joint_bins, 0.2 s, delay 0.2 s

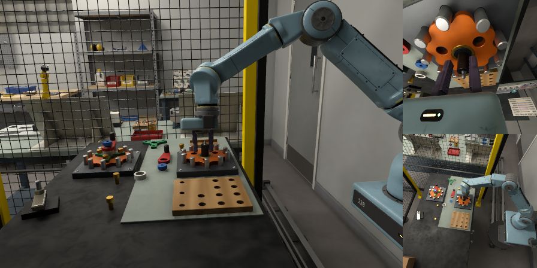R joints 23 40 16 83 -20 70 -118, 625 -107 54, 0 17 -99, -100 3 0, 32. Torso joints 587. Base. Camera 685 693 318, -5 -96 -27, -100 6 -3

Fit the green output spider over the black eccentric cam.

128 126 128 129 128 129 128 115 128 128 128 128
